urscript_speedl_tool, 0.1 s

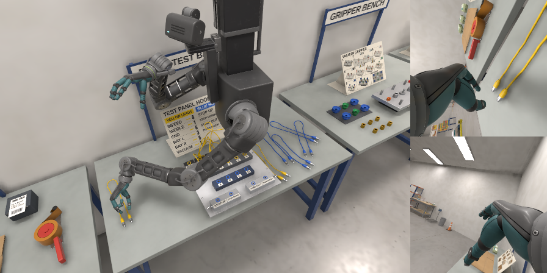R -323 493 750, -30 65 -70, -53 -72 -44, 96, tips 15 -12 123, 21 106 124, 4 106 125, -13 107 122. L -480 1022 623, 30 79 -53, 87 0 49, 14, tips 14 -26 125, 15 -68 125, 6 -43 74, -10 -40 66. Base. Camera 1109, -6 68 73, 100 9 0

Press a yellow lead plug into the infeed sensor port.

speedl(in_tool([0.000, 0.000, 0.000, 0.00, 0.00, 0.00]), a=5) # right
rq_move(0) # right
set_thumb([0.000, 0.000, 0.000]) # right
set_index([0.000, 0.000, 0.000]) # right
set_middle([0.000, 0.000, 0.000]) # right
set_ring([0.000, 0.000, 0.000]) # right
speedl(in_tool([0.055, 0.005, 0.082, -0.02, -0.11, -0.02]), a=5) # left
rq_move(217) # left
set_thumb([0.000, 0.000, 0.000]) # left
set_index([0.000, 0.000, 0.000]) # left
set_middle([0.000, 0.000, 0.000]) # left
set_ring([0.000, 0.000, 0.000]) # left
set_base([0.000, 0.000, 0.00])
